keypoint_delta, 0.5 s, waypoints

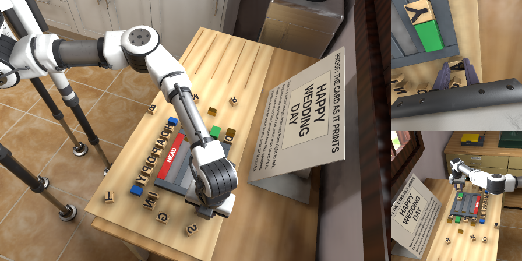R 73 675 198, 0 100 1, 94 0 -34, 29. Base. Camera 710, 6 82 56, 100 -7 0

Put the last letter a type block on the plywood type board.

R500503500489500504510500497 B500500500
